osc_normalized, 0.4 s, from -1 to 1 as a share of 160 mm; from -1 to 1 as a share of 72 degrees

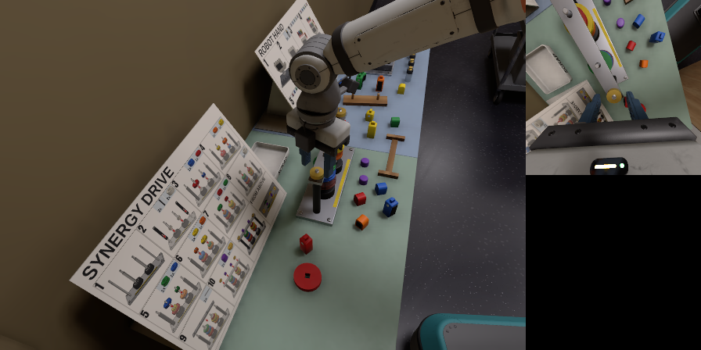R 609 -243 171, 0 -1 -100, -78 63 0, 46. Camera 621 206 638, 15 -66 -73, -99 -9 -12

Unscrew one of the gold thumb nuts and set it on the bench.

[0.006, 0.007, -0.086, 0.000, 0.003, -0.005, 0.85]
